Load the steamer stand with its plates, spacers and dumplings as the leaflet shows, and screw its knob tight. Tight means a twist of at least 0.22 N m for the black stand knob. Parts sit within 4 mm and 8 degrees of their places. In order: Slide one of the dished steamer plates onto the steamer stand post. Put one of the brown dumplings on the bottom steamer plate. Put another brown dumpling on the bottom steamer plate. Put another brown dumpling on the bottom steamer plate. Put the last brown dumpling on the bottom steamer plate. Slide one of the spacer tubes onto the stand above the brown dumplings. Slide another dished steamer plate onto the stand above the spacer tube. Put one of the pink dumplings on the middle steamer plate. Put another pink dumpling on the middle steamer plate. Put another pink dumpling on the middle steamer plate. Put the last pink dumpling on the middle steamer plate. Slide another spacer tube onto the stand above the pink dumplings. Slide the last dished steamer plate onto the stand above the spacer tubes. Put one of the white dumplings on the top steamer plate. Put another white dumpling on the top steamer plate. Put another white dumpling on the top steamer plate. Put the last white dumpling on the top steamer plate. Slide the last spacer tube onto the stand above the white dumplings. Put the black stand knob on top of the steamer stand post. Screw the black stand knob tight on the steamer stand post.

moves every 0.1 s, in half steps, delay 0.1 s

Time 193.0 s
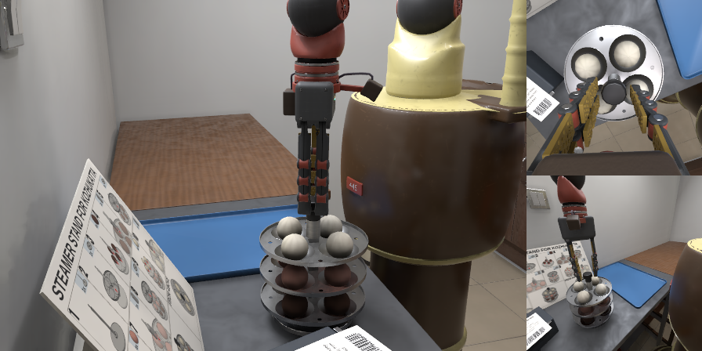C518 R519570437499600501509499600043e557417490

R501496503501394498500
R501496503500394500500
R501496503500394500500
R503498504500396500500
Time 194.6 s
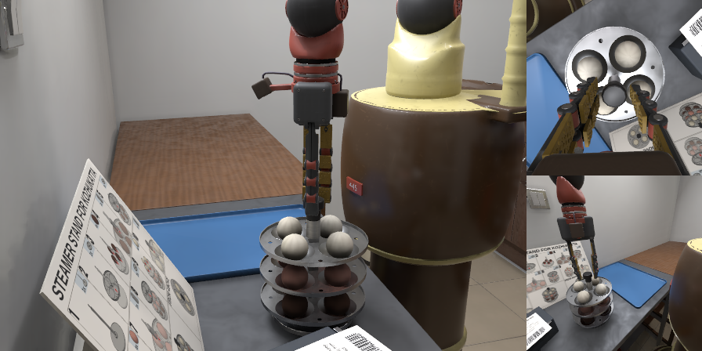C518 R520570437501600500487500401043e556417489

R501496503500410500500
R502496501500430500500
R501496503500460500500
R501496503500490500500
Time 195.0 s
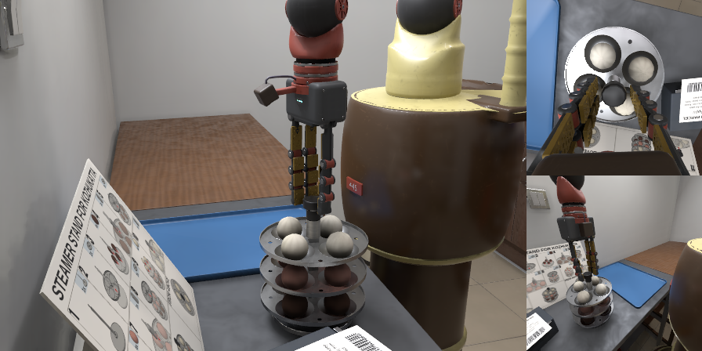C518 R520570437501600500551500414042e556417489

R501496503498524499500
R503496504499554502500
R501496503499582502500
R501496503500598500500
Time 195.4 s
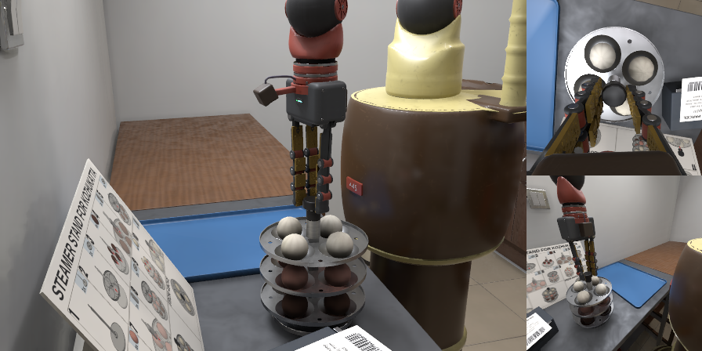C518 R520570437501600500539500408032e556417489

R501496503500606500490
R503496504500608500500
R503496504500608500500
R502496505500606500500
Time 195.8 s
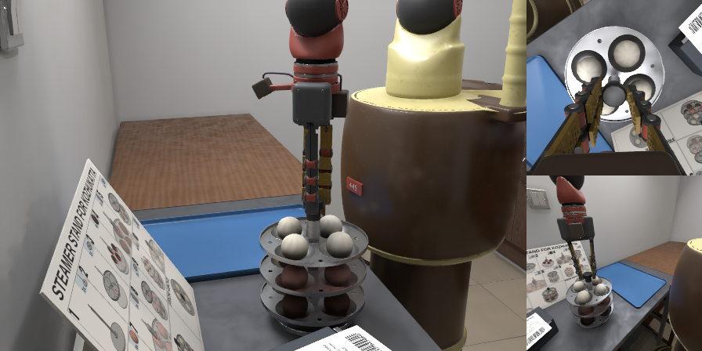C518 R520570437500600500466500406032e556417489

R502496505499606502500
R503496504499608502500
R503496504499608502500
R503496504499608502500
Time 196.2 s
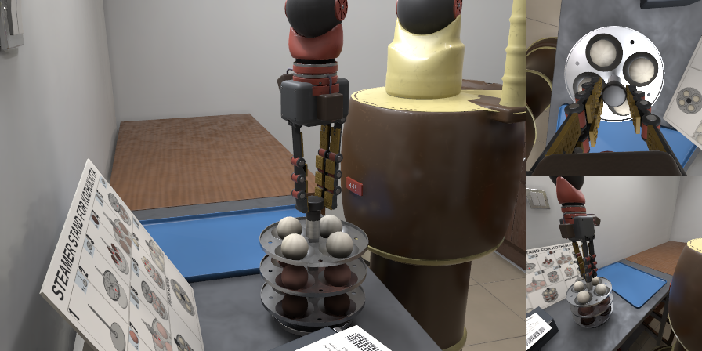C518 R520570437500600500409500458032e556417489

R504496504499608502500
R504496504499608502500
R504496504499606502500
R503496504500606500500
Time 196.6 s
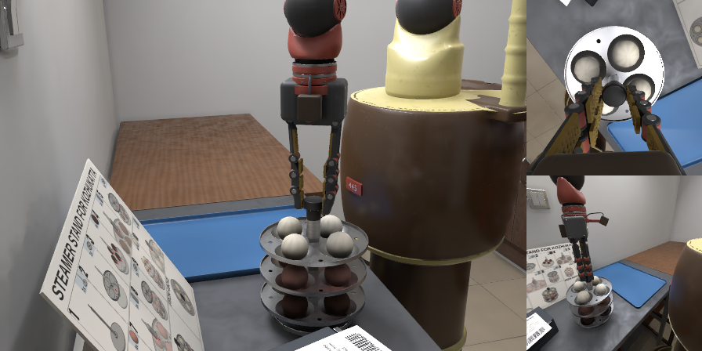C518 R519570436499600500406499535032e556417489

R503496504502608501500
R504496504502608501500
R504494504502608501500
R505494503500608500500
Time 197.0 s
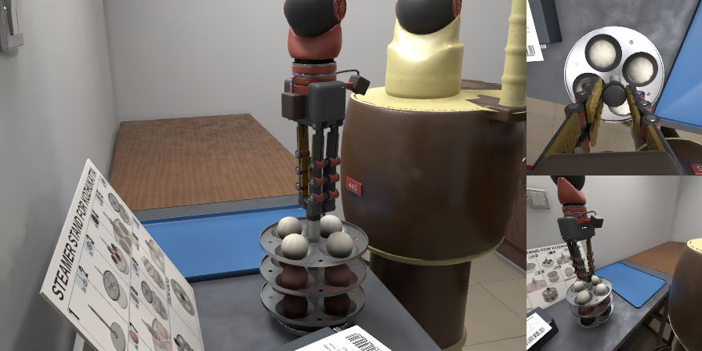C518 R519570437499600501459499591032e556417489

R505494503500608500500
R505496503500606500500
R504494502500606500500
R504494502500608500500
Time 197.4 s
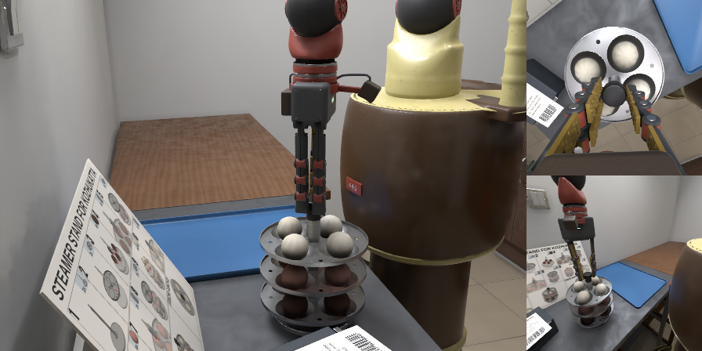C518 R519570437499600501536499593032e557417489

R504494502500608500500
R504494502500608500500
R503494504500606500500
R503494504500604500500
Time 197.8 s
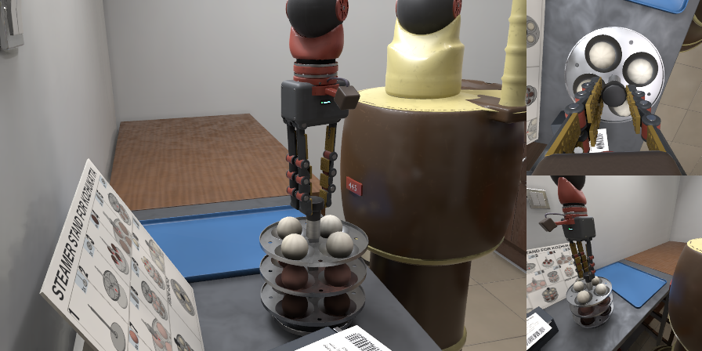C518 R519570438500600501592499539032e557417489

R502494501500590500500
R502494501500572500515
R502494501500542500511
R502494501498516499500
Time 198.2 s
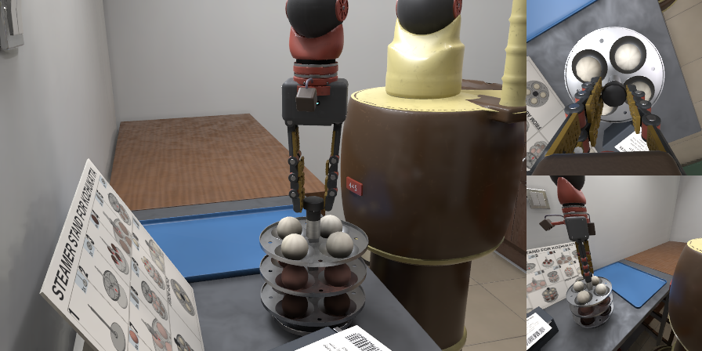C518 R520570438501600501597499475032e556417489

hold
R500496504500500500500
hold
hold
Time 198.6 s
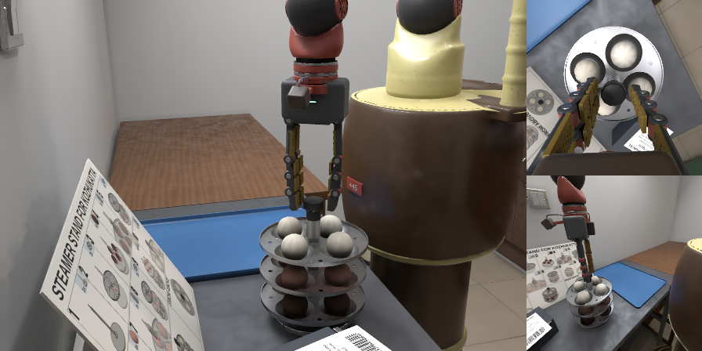C518 R520569438501600501595499468043e556417489

hold
hold
R504498502500490500500
R504498502500478500500
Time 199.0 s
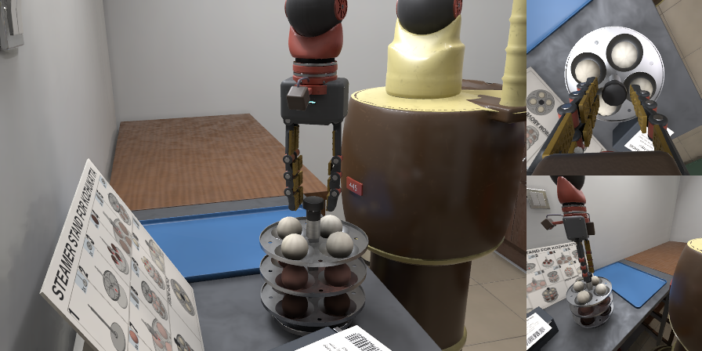C518 R519570438501600501595499469043e556417489

R504498502500460500500
R501498503500440500500
R501498503500418500500
R501496503498404499500
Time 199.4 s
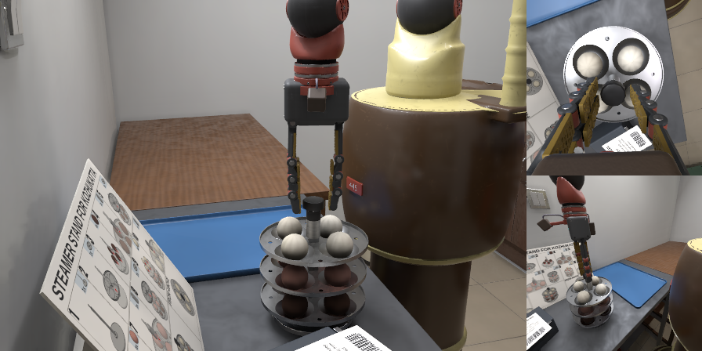C518 R520570438501600501600499504043e556417489

R503496504498396499500
R501496503500394500500
R501496503500394500500
R501496503500396500500
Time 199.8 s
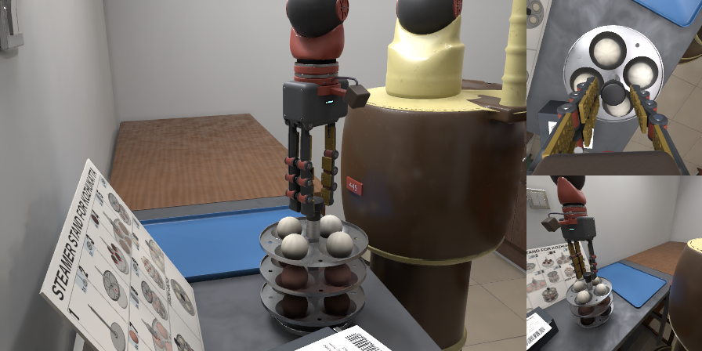C518 R519570437500600501570499572043e556417489

R501496503500396500500
R501496503500394500500
R501496503500394500500
R502496505500394500500
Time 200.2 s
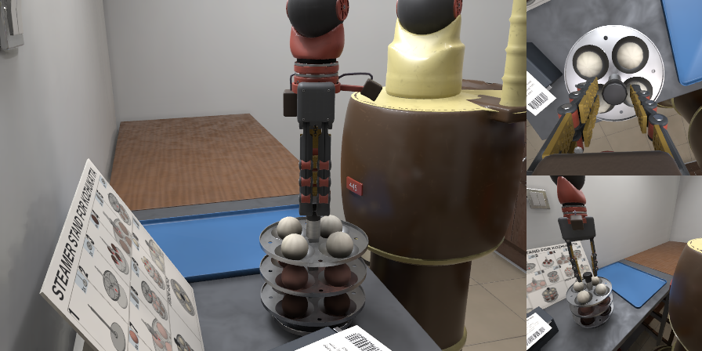C518 R519570437499600501499499600043e556417489

R503496504501394498500
R501496503501396498500
R499496502500396500500
R501496503500394500500
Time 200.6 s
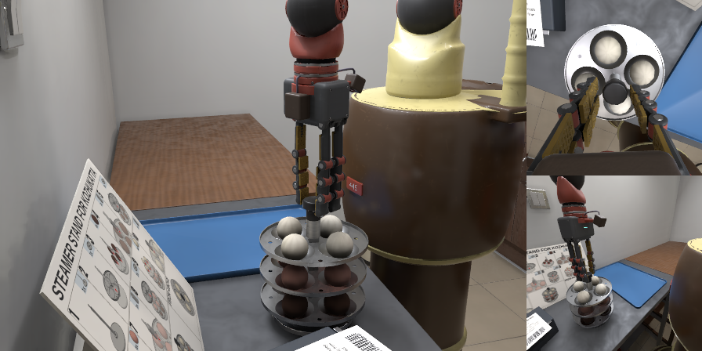C518 R519570437499600501430499571043e556417489

R501496503500394500500
R502498501498396499500
R501498503498396499500
R501498503500394500500
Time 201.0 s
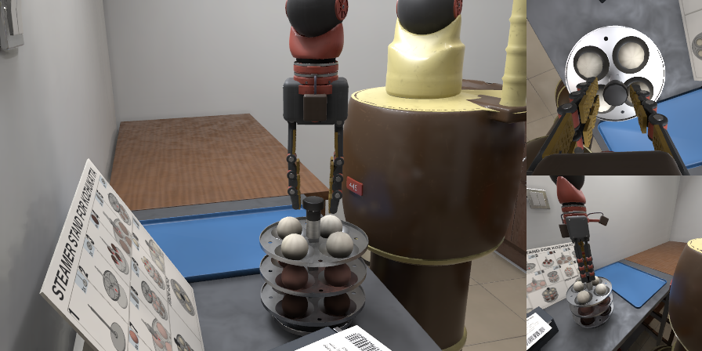C518 R520570437499600500400499501043e556417489

R501496503500394500500
R502496501500394500500
R501496503500394500500
R503496504500396500500
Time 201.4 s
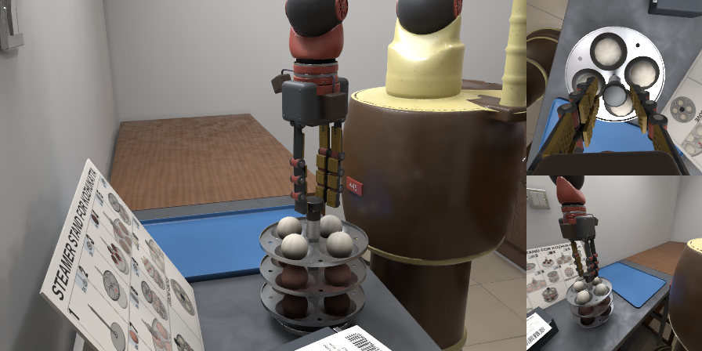C518 R520570437500600500428500430043e556417489

R503498504498396499500
R501498503498394499500
R501498503500394500500
R501496503500398500460
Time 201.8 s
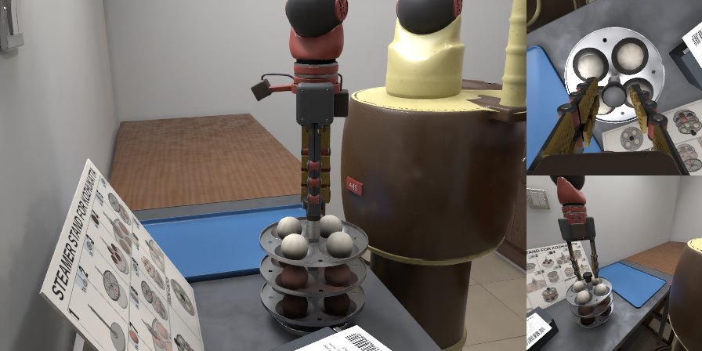C518 R520570437501600499498500400043e556417489

R501496503500412500460
R501496503500430500460
R503496504500458500500
R501496503498484499460
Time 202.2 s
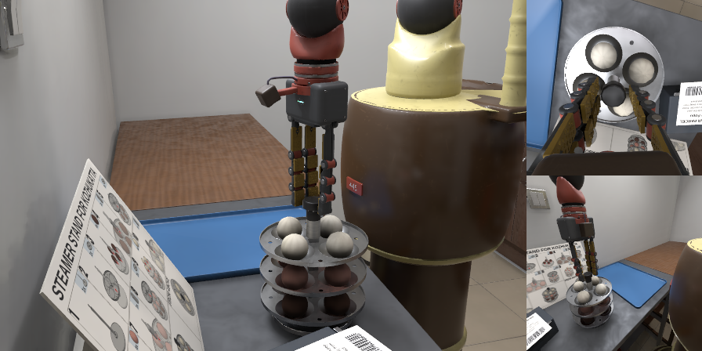C518 R520570437501600500554500416037e556417489

hold
R502496501500506500500
R502496501500530500500
R502496501499556502500
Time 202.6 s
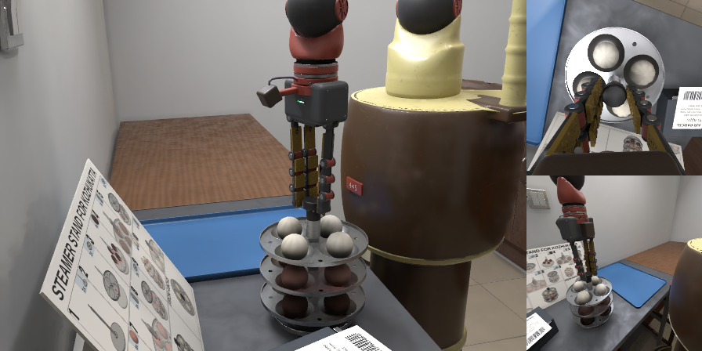C518 R520570438501600501554500416032e556417489

R502496501499582502500
R501496503499598502500
R501496503500606500500
R501496503500608500500
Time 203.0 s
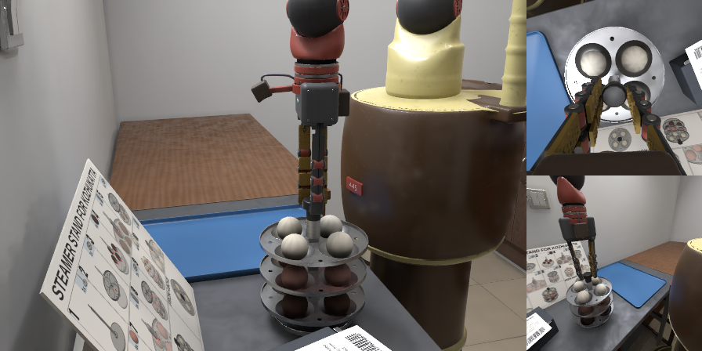C518 R520570437500600500495500400032e556417489

R500496504500608500500
R500496504500608500500
R502496505499608502500
R502496505499608502500
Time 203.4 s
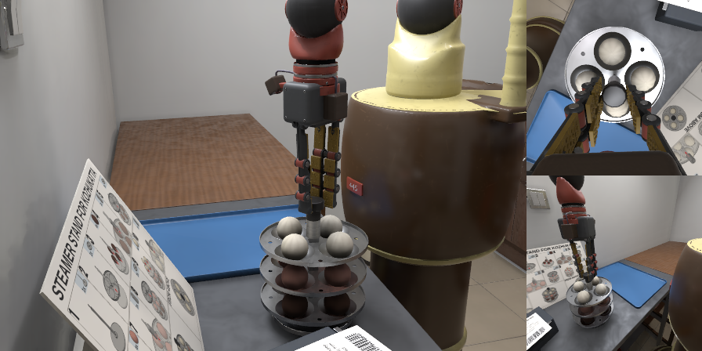C518 R520570437500600500425500434032e556417489

R502496505500608500500
R502496505499608502500
R504494506499608502500
R504494506502608501500
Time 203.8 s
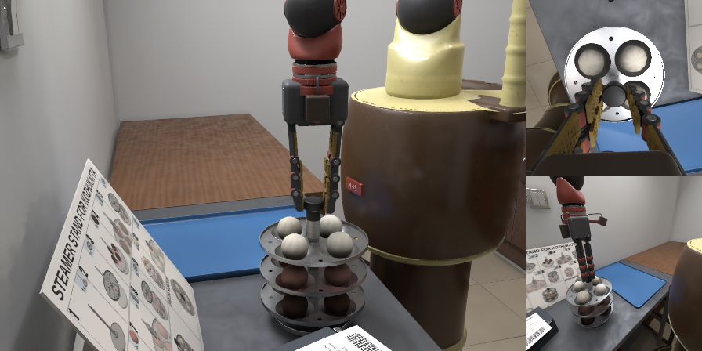C518 R519570436500600500400500507032e556417489

R504494504502606501500
R504494504502606501500
R506494505502608501500
R504494504502608501500
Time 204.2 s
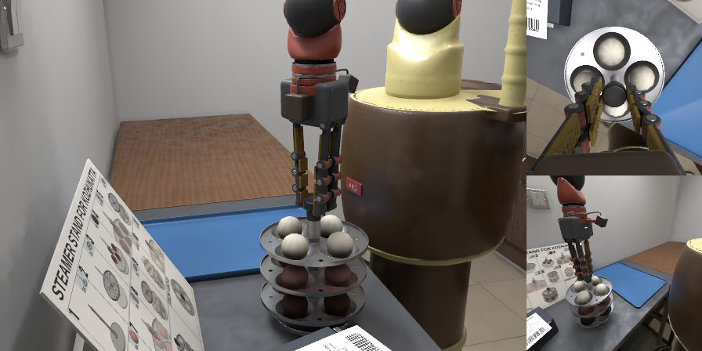C518 R519570437499600500435499576032e556417489

R504494504502608501500
R505494503502608501500
R504494502502608501500
R504494502500604500500
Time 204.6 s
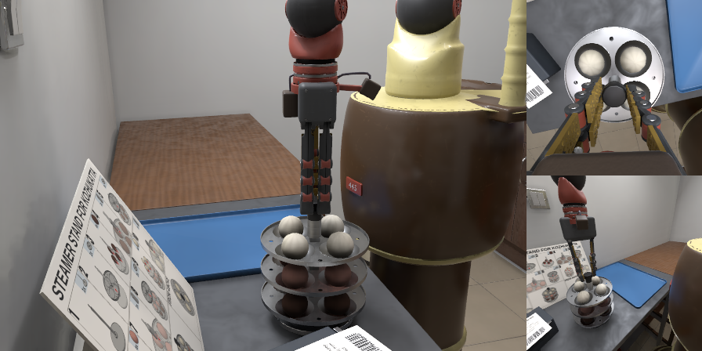C518 R519570437499600501509499600032e556417489

R504496502500594500500
R503496499500582500500
R501496498501570498500
R502498496501562498500
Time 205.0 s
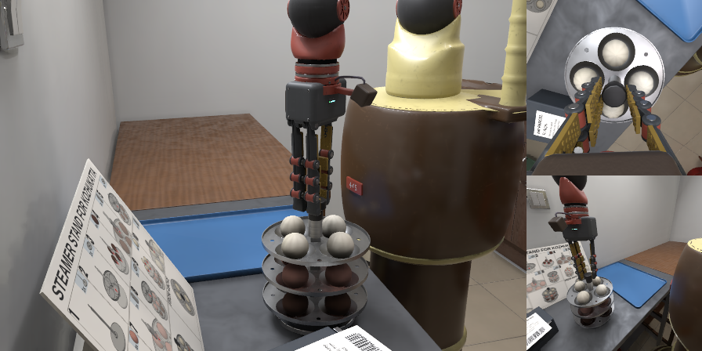C518 R520570438500600501568499574032e556417489

R499498497500558500500
R499498497500558500500
R496498498497558501500
R496500498497554501500
